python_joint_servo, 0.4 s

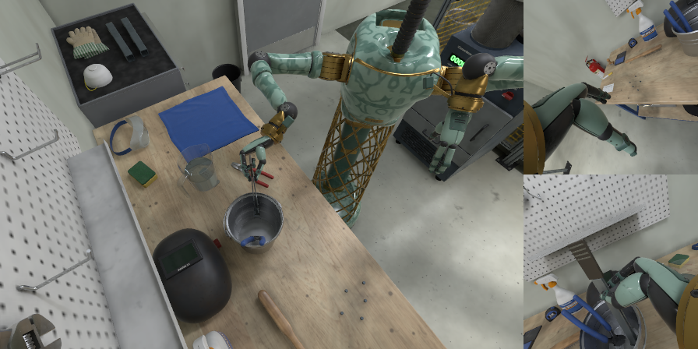R joints 122 73 62 116 29 67 -18, 515 -332 288, 89 23 -39, 23 -97 -5, 0, tips 13 32 103, 14 45 104, 6 38 53. L joints 143 36 79 109 102 85 -109, 376 94 339, 0 0 -100, -100 0 0, 81, tips 13 10 103, 18 -89 104, 3 -89 105. Torso joints 780. Camera 857 -204 906, -49 -15 -86, -24 97 -3
right.servo_j([2.126, 1.266, 1.076, 2.026, 0.513, 1.166, -0.316])
right.gripper.move(0.000)
right.move_thumb(0.013, 0.032, 0.103)
right.move_index(0.014, 0.045, 0.104)
right.move_middle(0.006, 0.038, 0.053)
left.servo_j([2.500, 0.624, 1.380, 1.899, 1.778, 1.476, -1.898])
left.gripper.move(0.081)
left.move_thumb(0.013, 0.010, 0.103)
left.move_index(0.018, -0.089, 0.104)
left.move_middle(0.003, -0.089, 0.105)
torso.move(0.780)

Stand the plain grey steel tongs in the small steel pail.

right.servo_j([1.941, 1.402, 0.969, 2.156, 0.101, 1.112, 0.009])
right.move_thumb(0.019, 0.061, 0.087)
right.move_index(0.020, 0.017, 0.086)
left.servo_j([2.497, 0.628, 1.377, 1.897, 1.774, 1.474, -1.902])
